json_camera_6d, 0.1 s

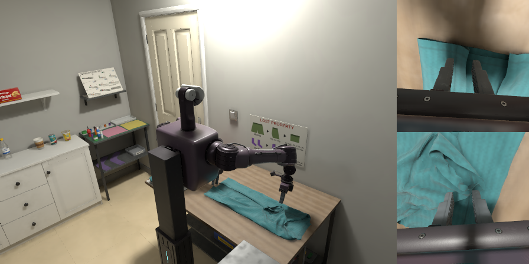R 503 412 1562, -13 96 25, 47 -16 87, 28. L 117 360 1829, -7 98 16, 71 -6 70, 27. Base. Camera 1100, -7 -92 -39
{"right": {"position": [0.503, 0.412, 1.562], "rotation": [-0.872, -0.233, 0.431, 0.471, -0.159, 0.868], "gripper": 0.028}, "left": {"position": [0.117, 0.360, 1.829], "rotation": [-0.698, -0.164, 0.697, 0.712, -0.059, 0.700], "gripper": 0.027}, "base": [0.000, 0.000, 0.000]}

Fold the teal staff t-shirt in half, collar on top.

{"right": {"position": [0.506, 0.387, 1.547], "rotation": [-0.856, -0.237, 0.459, 0.504, -0.183, 0.844], "gripper": 0.028}, "left": {"position": [0.116, 0.338, 1.824], "rotation": [-0.698, -0.166, 0.697, 0.714, -0.077, 0.696], "gripper": 0.027}, "base": [0.000, 0.000, 0.000]}
